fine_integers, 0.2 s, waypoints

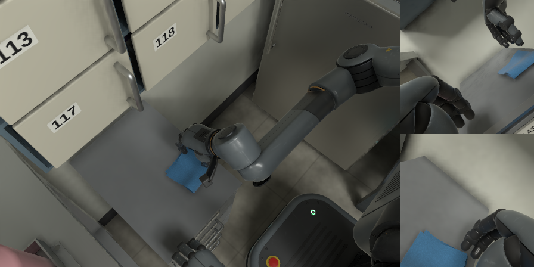R 483 135 684, 0 -1 -100, 100 0 0, 44, tips 17 16 123, 26 77 125, 6 77 125, -15 77 121. L 312 314 668, 40 0 -92, -92 2 -40, 36, tips 17 -20 124, 26 -73 125, 6 -73 124, -15 -73 121. Camera 233 379 1516, 31 -32 -90, -73 -68 -1
48302,13519,68408,22182,22212,-142,4411,1720,1639,12315,2629,7705,12450,560,7695,12473,-1528,7705,12103,31170,31369,66786,-19761,20115,-4164,3588,1650,-2046,12377,2590,-7307,12506,560,-7260,12419,-1494,-7335,12106

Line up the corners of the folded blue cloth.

45881,12491,70196,21628,22624,-12,4411,1698,1656,12294,2603,7725,12405,560,7721,12409,-1481,7713,12099,31168,31363,66788,-19764,20108,-4163,3525,1689,-2077,12353,2581,-7310,12504,560,-7261,12415,-1470,-7255,12104
